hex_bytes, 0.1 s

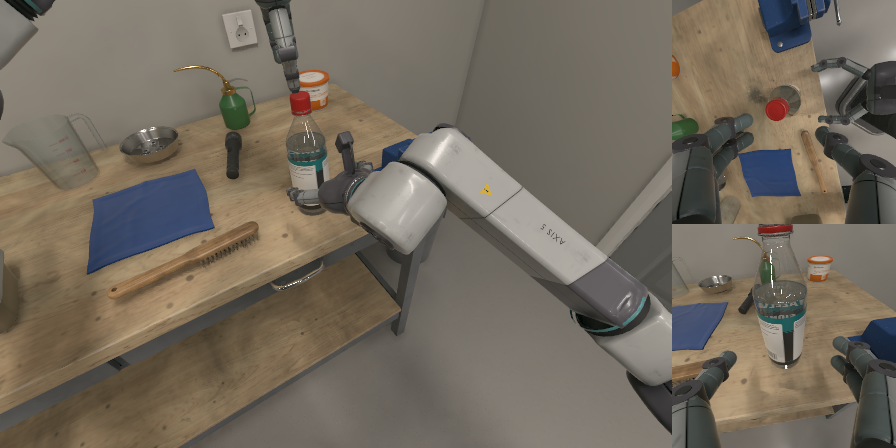R -33 337 434, -37 45 81, 91 0 41, 106, tips 0 -62 145, 12 61 147, -12 61 147. L -77 162 490, 5 98 17, 21 15 -96, 68, tips 0 43 145, 12 -42 146, -12 -42 146. Camera 1362, -3 71 70, 100 5 0

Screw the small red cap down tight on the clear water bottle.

8047F77208008008002828008008008008008008008008007BF86778B8C28797FB757800800800800800800800800800
